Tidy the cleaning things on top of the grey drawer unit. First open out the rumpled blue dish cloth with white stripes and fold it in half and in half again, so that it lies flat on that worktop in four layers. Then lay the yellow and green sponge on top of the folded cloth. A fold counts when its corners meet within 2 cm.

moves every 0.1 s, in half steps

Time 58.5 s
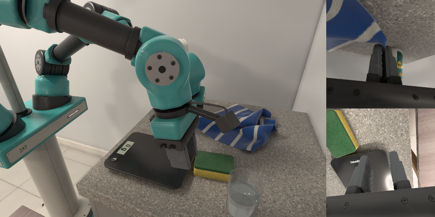C529 R508570325520598493455503411030 L520584402515587548405500530003

L432496497491466491500
L430498500487468494500
L430498504485470494500
L430498506484472497500
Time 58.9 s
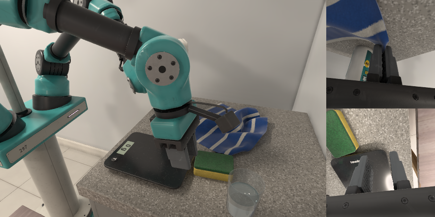C529 R508570325520598493455503411030 L503584402510590542400510502003

L448500507487478498500
L465500503491486499500
L484500501496492499500
hold
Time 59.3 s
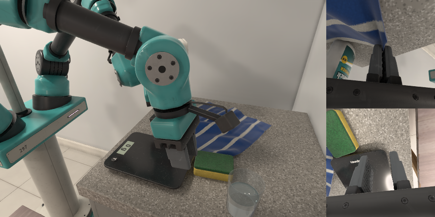C529 R508570325520598493455503411030 L495583403506593537401511490003

L500500500
hold
hold
hold
R509502509504502499500 L500500500496500499500
